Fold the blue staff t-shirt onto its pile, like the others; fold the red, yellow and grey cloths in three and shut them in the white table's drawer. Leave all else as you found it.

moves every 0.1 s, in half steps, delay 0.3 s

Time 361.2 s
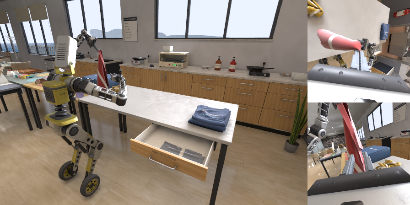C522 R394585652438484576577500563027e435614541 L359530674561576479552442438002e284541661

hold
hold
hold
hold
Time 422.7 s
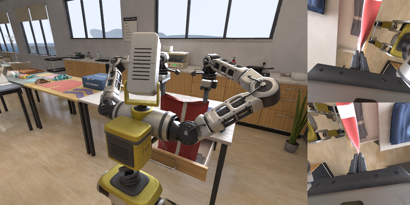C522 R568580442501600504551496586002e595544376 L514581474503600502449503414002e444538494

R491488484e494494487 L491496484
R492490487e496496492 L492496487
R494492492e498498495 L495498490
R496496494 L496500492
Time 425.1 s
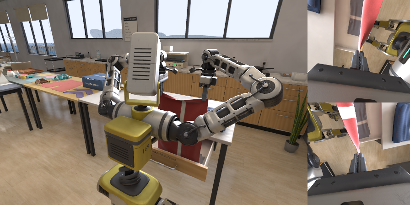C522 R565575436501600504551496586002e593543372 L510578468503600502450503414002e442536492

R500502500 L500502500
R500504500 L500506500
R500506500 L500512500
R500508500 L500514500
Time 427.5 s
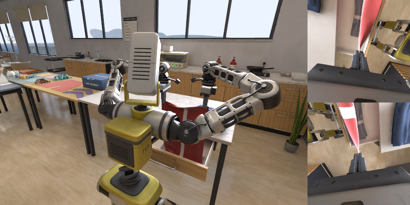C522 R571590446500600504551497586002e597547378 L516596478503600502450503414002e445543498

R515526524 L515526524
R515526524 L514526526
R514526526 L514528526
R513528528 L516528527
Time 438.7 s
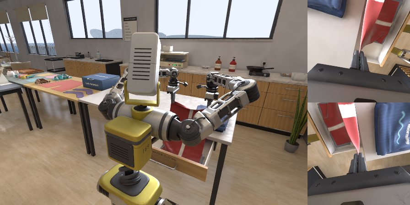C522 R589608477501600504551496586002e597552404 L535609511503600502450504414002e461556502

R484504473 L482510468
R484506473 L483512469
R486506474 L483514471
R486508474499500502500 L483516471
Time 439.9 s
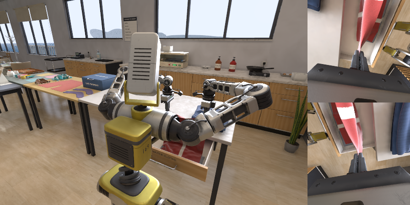C522 R578616460500600503551498586002e601554390 L524619492503600501450502414002e452556505

R487532476497500501500 L487528476
R487528476e512524491 L487528476497500501500
R487526476 L486526478
R489526477499500502500 L486526478497500501500
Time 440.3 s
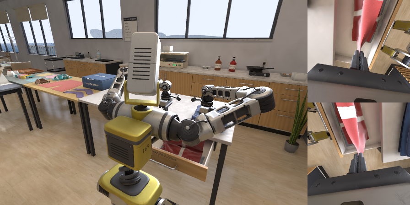C522 R575624455499600502551499586002e602556388 L521626487502600499450501414002e451557505

R488524479497500501500 L487526476
R486526478497500501500 L489526477499500502500
R486526478497500501500 L488526479497500503500
R488526479e506518496 L488526479
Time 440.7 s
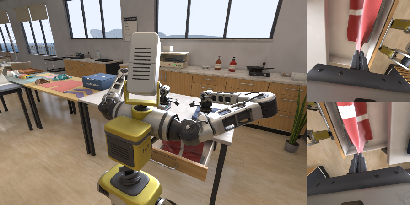C522 R572630449498600501551500586002e604561386 L517632482502600498450499414002e451558506

R488524479497500501500e508526494 L486524478
R488524479e509524493 L486524478497500501500
R488524479499500502500 L488524481
R488524481497500501500 L490524481
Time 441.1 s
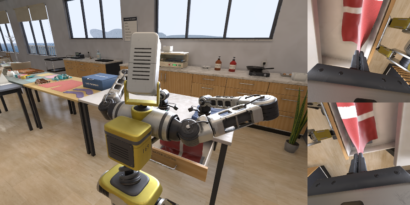C522 R569636445498600499551502586002e606563385 L515638477500600497450497414002e452560507

R490522481497500501500 L490522481497502501500
R491520484 L491520484
R492516487 L494516487
R496512492 L495510490
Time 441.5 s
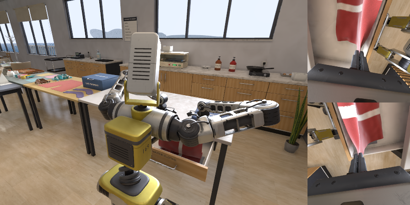C522 R567641440497600497551504586002e607568383 L512644472500600496450496414002e454562507

R497506497497500501500 L498506495
hold
R500500500500500500500
hold
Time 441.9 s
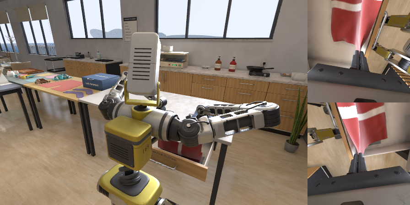C522 R565645437496600497551504586002e608569383 L510647469499600495449495414002e455564508

hold
hold
hold
R502504505 L502506505
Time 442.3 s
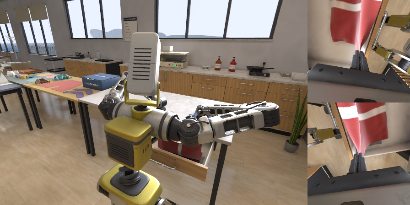C522 R565645437496600496550505586002e608569383 L510647469499600495449495414002e455564508

R507512511 L505512510497500501500
R509520516497500501500 L508520513
R510524519 L509524518497500501500
R512524519497500501500 L510524519497500501500
R512524519497500503500 L510524519497500501500
R510526519497500503500 L510524519497500501500e511510500
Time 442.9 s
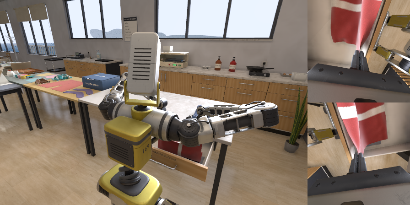C522 R566647439495600496551506586002e608570385 L511650471498600494449494414002e456566508

R512524521497500501500 L510524519497500501500e508510501
R512524521 L512522519497500501500e508518503
R510524520497500501500 L510524519497500501500
R512524519 L510524519497500501500
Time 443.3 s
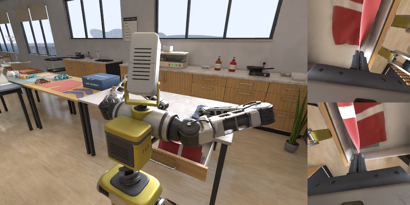C522 R569653444494600493551509586002e608572390 L514656475497600492449491414002e457570509

R512524519497500501500 L510522519497500501500
R512526519497500501500 L509522518497500503500
R512526521497500501500 L509524518497500503500
R512524521497500503500 L511524517497500501500
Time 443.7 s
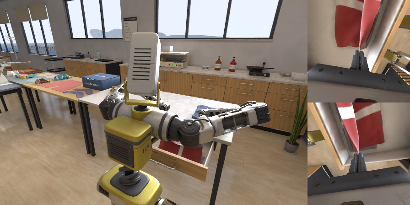C522 R571658448493599491550511586002e607574395 L516661479496599490450489414002e459574510

R510524520497500503500 L511522517497500501500
R510524519497500501500 L510520519496500501500
R512524519497500501500 L509520518495500502500
R512524519497500501500 L509522518
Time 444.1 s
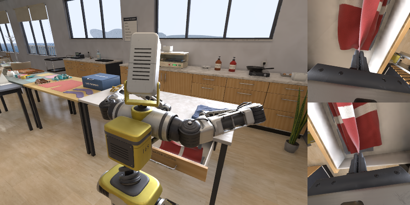C522 R574664453491599489550514585002e607577401 L519666483494599487450486415002e461579510

R510526519497500503500 L511522517497500501500
R510526520497500503500 L511522517497500501500
R510524519497500501500 L509522516497500503500
R509522516497500501500 L509520516497500501500
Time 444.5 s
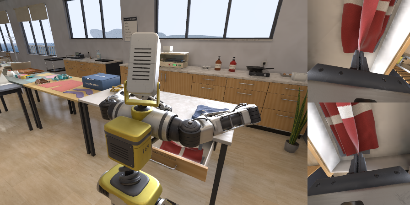C522 R577670457490599486550517585002e606581406 L521671487493599484450483415002e462583510

R509522516 L508518513497500501500
R507518511498500499500 L505514510
R504512508 L504510508
hold
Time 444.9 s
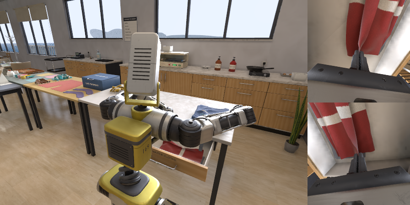C522 R579675461488598484549520585002e604585410 L523676491492598482450480416002e465588509

hold
R502500501
R502500501
hold
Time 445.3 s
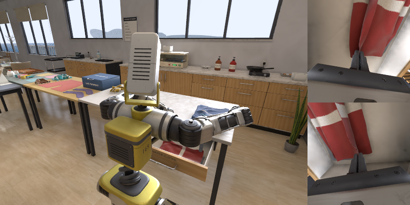C522 R580678463488598483549521584002e603587413 L524678493491598482450480416002e466590509

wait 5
R500498500500500500507 L502500501498500499515
R501498503500500500515 L503498503
R502498505 L502498505500500500500
R504496508500500500504 L506496508502500501504
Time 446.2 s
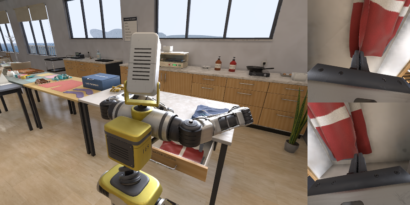C522 R580678463488598483549520584003e603587413 L524678493491598482450480416002e466590509

R505494510503500499500 L506496513503500499500
R507494511505500498504 L508494513505500498504
R505492510505500498500 L508490513506500496500
R504486508508500496503 L507486509506500496503
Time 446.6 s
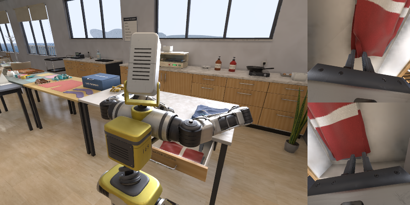C522 R581677464488598483550520584021e603587413 L525677494491598482450480416021e466590509

R503474503510500495500 L504474508508500494500
R502460501511500493503 L502460507510500495500
R502452501511500493500 L502452505510500495500
R500448500508500494500e503462480 L501448503510500495505
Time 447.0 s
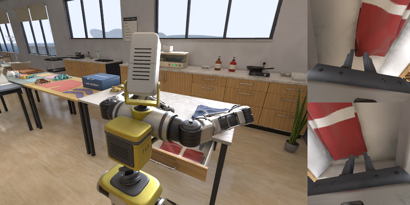C522 R582674466491599489550514585028e604585412 L527674497494599486450485415028e466588509

R499446497508500496500e504466478 L500446500508500494500
R498442495506500496504e506474472 L498442495508500496500
R494440492506500496500e503472473 L496440492507500498500
R493436489505500498500e502470469 L494436492505500498504
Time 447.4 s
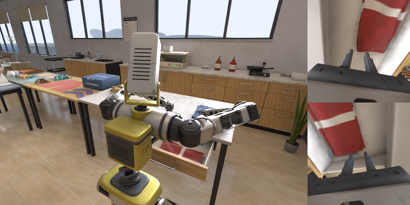C522 R582663466496600496550505586031e605578407 L527663498499600494449494414033e463580510

R492432487505500498500e501470468 L491432488506500496500
R491430484506500496504e499470466 L493430485506500496500e481450489
R490426481506500496500e500472464 L491424482505500498500
R488422479505500498500e498472463 L488422479505500498504
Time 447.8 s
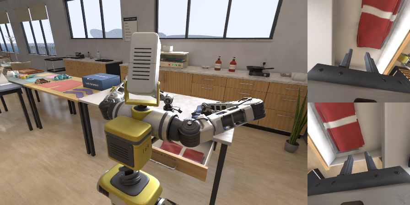C522 R581650464498600501550500586035e606572401 L526649496502600499449500414037e459571509

R488424479505500498500e495472466 L488426479505500498500
R488432481505500498503 L490432481505500498500
R490446486 L491444484
R493460489501500498500 L493460489503500499500
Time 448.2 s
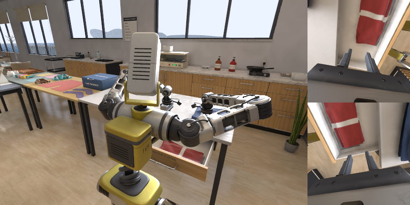C522 R578633460501600506550494586039e606565392 L524633492505600504449506414041e454560506

R498480495 L498480495
hold
L500500500
hold
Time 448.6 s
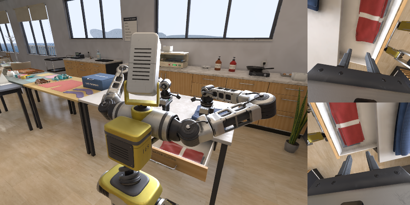C522 R576622457503600508550491586042e605562387 L522622489506600507449509414041e450553504

R500500500
B499500504
B497500510
B496500518
B495500525
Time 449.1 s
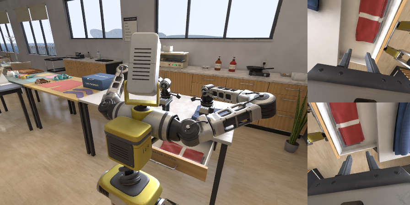C522 R576621457503600508550491586042e605561387 L522621489506600507449509414041e450553504

R499500502 B494500532
B492500538
L498500499500498500500 B490499544
B489499550
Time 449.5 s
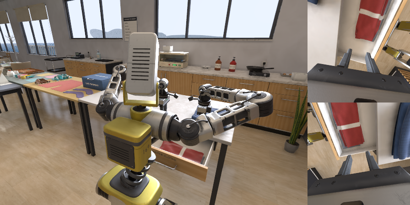C522 R573621460503600508546491589042e604561392 L516621489506600507454509412041e444553500

B489499556
L499500502 B488500562
R497500501 B487500566
L498500499 B485499570
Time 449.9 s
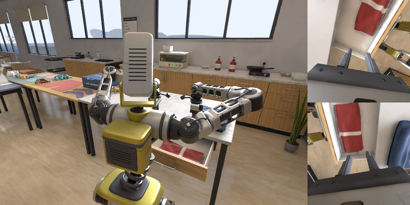C522 R562621468502600508533492594042e602561405 L502621489505600508467509406041e429553491

B484499573
B484499576
B484499579
B484498580
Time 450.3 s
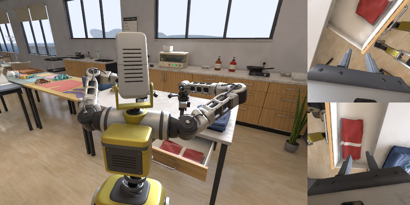C522 R543622478500600508514492599042e596561424 L480621487503600508487509401041e409553473

B484498581
B483499582
B483499582
B483499580
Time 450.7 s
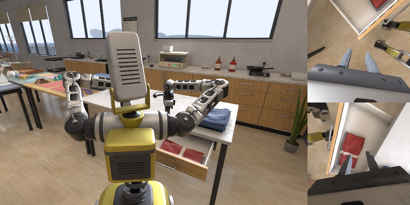C522 R519622484498600508489492599042e584561445 L457621477501600509511509401041e390553446

B484499578
L500500500 B485499577
B485499574
B485499570
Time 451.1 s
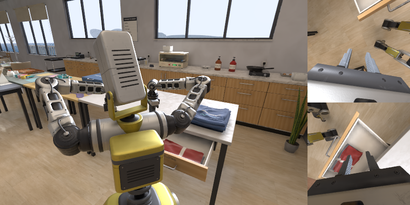C522 R494621484496600507465492593042e566561462 L435621461499600509536509407041e378553415

B486499566
B487499562
B489499557
R502500501 B490499551
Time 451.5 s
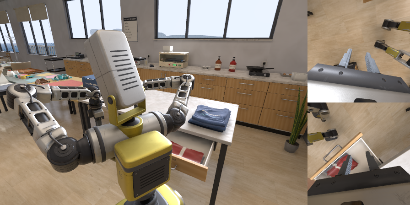C522 R471621478494600506444492583042e547561474 L419621443497600508556509418041e375553385

B491500545
L501500503 B492500539
B493500533
B494500526
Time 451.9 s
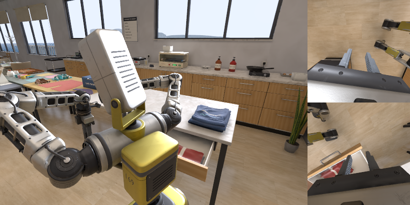C522 R455621471493600505430492571042e530561480 L410621426495600508570509429041e377553361

B496500519
B498500511
R501500503 B500500504
L502500501 B503500501
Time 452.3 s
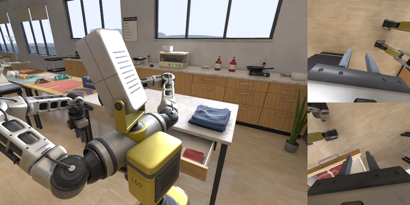C522 R447621465493600504423492564042e520561481 L406621416494600507577509437041e380553348

B508500500
B515500500
B521500500
B527500500
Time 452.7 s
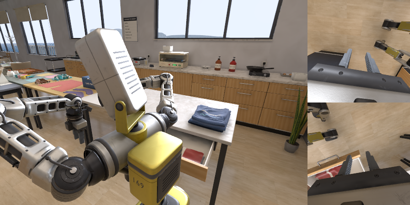C522 R445621464492600504422491562042e518561482 L406621414494600507578509438041e381553346

B533500500
B538500500
B543500500
B547500500
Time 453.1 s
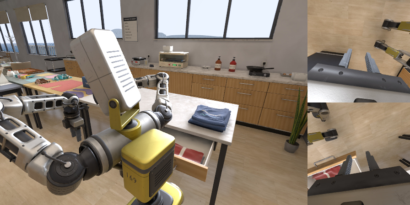C522 R438621469492600504422491562042e511561488 L399621420494600507578509438041e374553351

B552500499
B556500499
B560500500
B563500500
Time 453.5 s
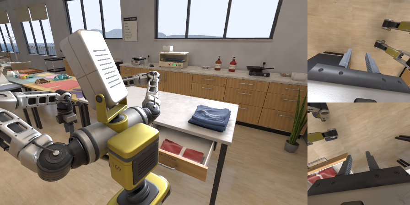C522 R423621481492600504422491562042e497561499 L384621432494600507578509438041e359553363

B565500500
B567500500
B569500499
B571500499
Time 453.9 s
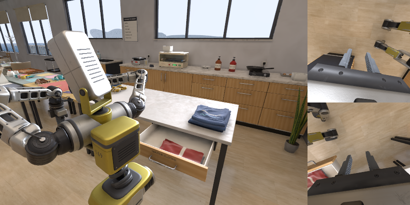C522 R403621498492600504422491562042e476561516 L364621449494600507578509438041e338553380

B572500500
B572500500
B571500500
B570500500
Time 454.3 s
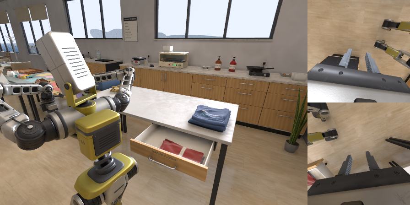C522 R379621518492600504422491562042e452561536 L340621468494600507578509438041e314553400

B568500499
B566500499
L500500500 B564500500
B562500500
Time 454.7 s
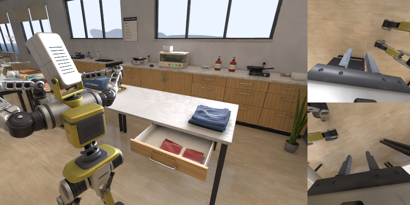C522 R354621538492600504422491562042e428561556 L315621489494600507578509438041e290553420

B558500500
B554500500
B550500500
B545500499
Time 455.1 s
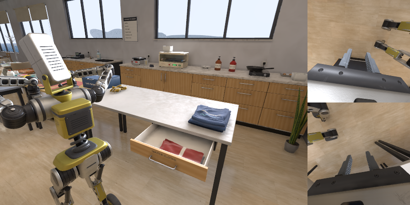C522 R332621557493600504422492562042e405561574 L292621507494600507578509438041e267553438

B540500499
B535500500
B530500500
B524500500
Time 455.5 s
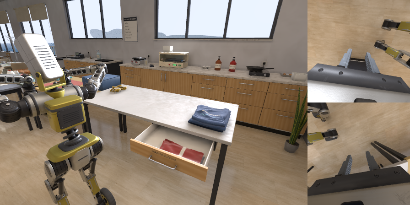C522 R314622571493600504422492562042e388561588 L275622522494600507578509438041e250553453

B518500500
B512500500
B506500500
B503500498
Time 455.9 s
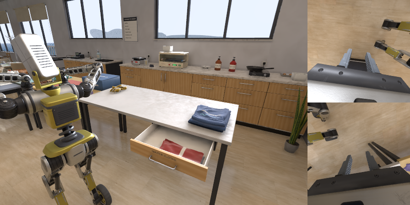C522 R304622580493600504422492563042e377561597 L264622530494600507578509438041e239553462

B504500493
B507500485
B511499477
L499500502500502500500 B516499471
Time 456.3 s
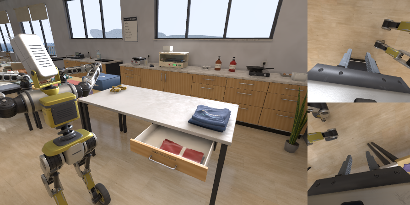C522 R302621582493600504423492563042e375561599 L262621533494600507578509438041e236553464

R502500501 B520499464
B523499457
L502500501 B525499451
B528499446
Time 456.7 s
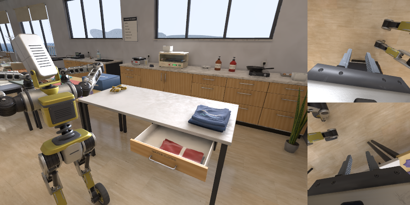C522 R305621588493600505427491568042e379561600 L262621541495600507573509432041e232553474

B531499440
B534498435
R502502501 B536498431
B537497428
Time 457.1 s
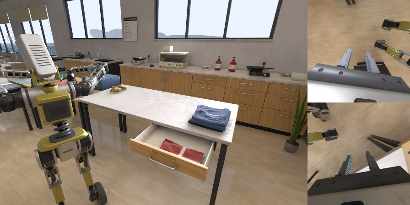C522 R314621600493600506438491578042e389561601 L264621560496600508562509422041e225553499

B539497425
L502500501 B540497422
B541497420
B542497419
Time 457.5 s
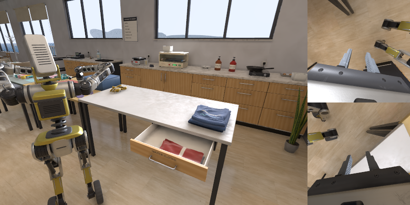C522 R329621615495600507456491589042e403562600 L272621587498600509544509411041e220553535

R502500501500502500500 B542497419
B542497419
B541497419
B541497421
